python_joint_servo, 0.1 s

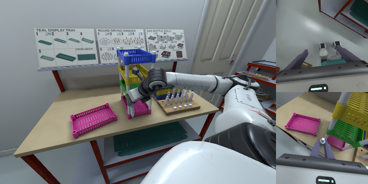R joints 115 93 -106 135 -118 74 57, 449 -401 195, 63 -14 -76, -21 -98 1, 18. L joints 101 36 -71 130 -66 103 -82, 281 117 232, 0 0 -100, 0 -100 0, 128. Torso joints 354. Base. Head -51 30. Camera 127 -70 529, 55 -67 -50, -77 -63 0
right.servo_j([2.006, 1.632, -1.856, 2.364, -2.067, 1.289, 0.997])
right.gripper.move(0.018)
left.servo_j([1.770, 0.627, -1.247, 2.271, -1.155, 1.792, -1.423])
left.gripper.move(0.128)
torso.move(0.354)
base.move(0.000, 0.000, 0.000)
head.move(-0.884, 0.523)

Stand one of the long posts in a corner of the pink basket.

right.servo_j([1.973, 1.431, -1.851, 2.284, -2.079, 1.266, 1.105])
right.gripper.move(0.000)
left.servo_j([1.769, 0.628, -1.247, 2.271, -1.155, 1.792, -1.424])
